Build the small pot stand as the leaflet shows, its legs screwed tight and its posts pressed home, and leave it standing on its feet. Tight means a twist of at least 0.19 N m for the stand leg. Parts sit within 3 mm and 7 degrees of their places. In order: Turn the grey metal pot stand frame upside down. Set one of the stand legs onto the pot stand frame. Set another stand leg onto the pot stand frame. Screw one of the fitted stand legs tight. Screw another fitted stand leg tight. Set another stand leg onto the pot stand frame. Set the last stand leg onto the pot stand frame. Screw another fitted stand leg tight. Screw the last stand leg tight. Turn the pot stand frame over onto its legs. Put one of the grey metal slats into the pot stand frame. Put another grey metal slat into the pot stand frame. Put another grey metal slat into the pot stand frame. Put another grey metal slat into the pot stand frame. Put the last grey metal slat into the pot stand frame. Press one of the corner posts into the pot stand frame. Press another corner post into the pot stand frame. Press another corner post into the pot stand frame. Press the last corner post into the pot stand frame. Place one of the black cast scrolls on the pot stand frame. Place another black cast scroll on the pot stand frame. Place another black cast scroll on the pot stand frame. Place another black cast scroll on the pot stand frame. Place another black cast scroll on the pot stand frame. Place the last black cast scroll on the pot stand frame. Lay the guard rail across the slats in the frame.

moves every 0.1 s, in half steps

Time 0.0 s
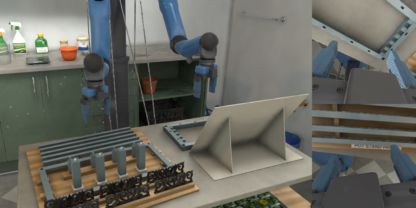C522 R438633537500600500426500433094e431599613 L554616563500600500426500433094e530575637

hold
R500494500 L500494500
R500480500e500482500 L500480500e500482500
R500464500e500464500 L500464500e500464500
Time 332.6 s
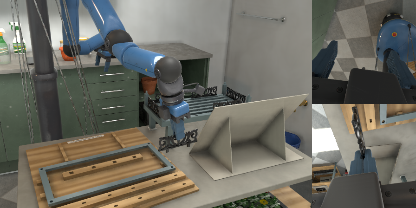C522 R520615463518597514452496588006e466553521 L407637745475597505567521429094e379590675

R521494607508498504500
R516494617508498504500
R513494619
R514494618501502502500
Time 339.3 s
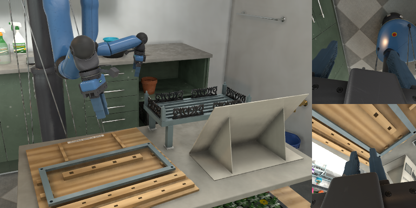C522 R453606477524597493521502598022e409583547 L468637722483597518515521403094e404590680

B498506454
B499504464
B500503476
B500501488
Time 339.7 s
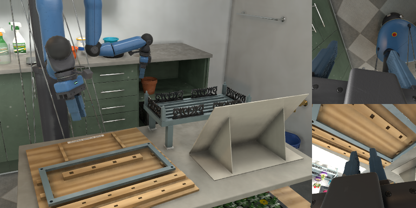C522 R437606473523597491530502595022e399583547 L476637715484597520505521402094e409590680

B500500493
B502499488
B504498476
B506497464
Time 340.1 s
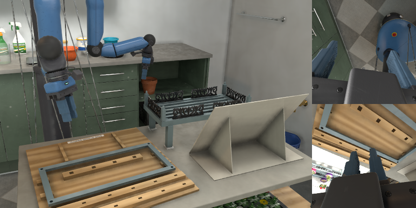C522 R431606471522597490534502594022e395583545 L480637711485597520501521402094e412590678

B507496454
B509495445
B510494437
B511493431
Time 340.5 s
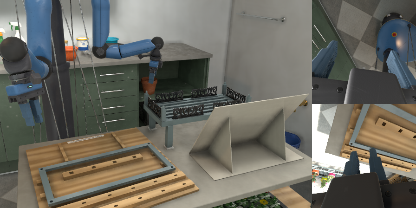C522 R401606460520597486552502586022e383583541 L496637687489597523482521404094e421590669

B511493428
B511493426
B511493426
B511493428
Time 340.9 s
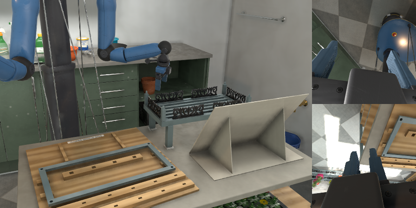C522 R364607456516597482570502572022e365583539 L508637655495597525461521410094e431590655

B510494432
B510494438
B509495446
B507496456
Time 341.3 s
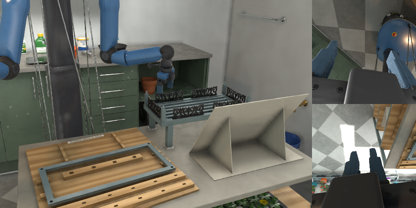C522 R335607459513597479582502558022e350583540 L512637628500597525445521419094e437590641

B505497466
B503498478
B501499490
hold
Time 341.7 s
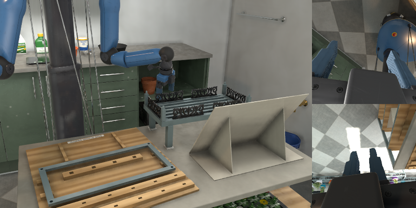C522 R326607461511597478585502553022e344583542 L513637620501597525441521422094e439590636

hold
hold
hold
hold
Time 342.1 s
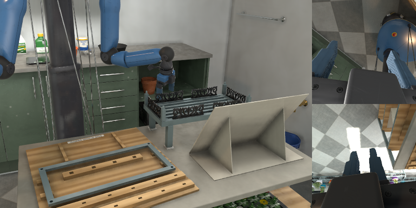C522 R326606461511597478585502553022e344583542 L513637620501597525441521422094e439590636

hold
hold
hold
R508504501498492501514 L500490487494504499460
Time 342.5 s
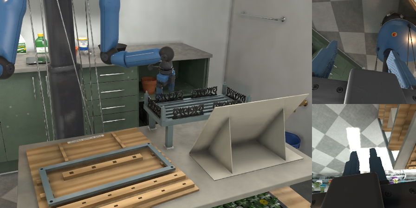C522 R326607461511597478584502554022e344583542 L513637619501597525441520422094e439590636

R519510498498482504500 L499476467489510499460
R533518496498468507500 L494460443480516498460
R543524496495454509500 L492446421473522496460
R553526495493448511500 L495438409471526496465
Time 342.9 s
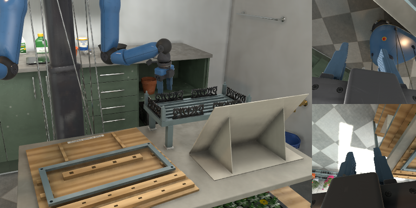C522 R334611460512597479565509575036e347584544 L511627605506599508430510429049e439590636

R556526496493444511500 L497436402471526496500
R559526496495442512500 L500440393474526493500
R557526494495444512500 L504444388478524492500
R557528494493444511500 L505454387481520492500
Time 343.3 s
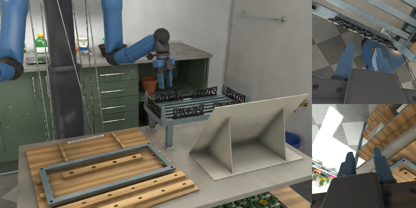C522 R347617459512597479526517595036e351585546 L512614581511599488418503442036e446590633

R556528493493442511500 L506464384482516494500
R556526493493442511500 L506472381485512494500
R556524493493444511500 L506480381489510493500
R556526496493444511500 L506490381492508494500
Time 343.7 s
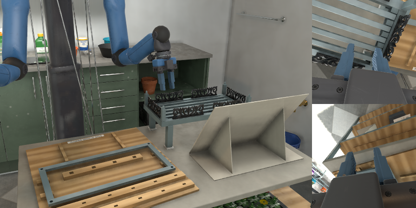C522 R360623457512597480481522596036e355586546 L513609555515597479413502450036e456589623

R554526497495442512500 L507496380493504495500
R556526496495442512500 L504504382495502497500
R557524494493444511500 L500514383495502497500
R559526496493444511500 L497526386
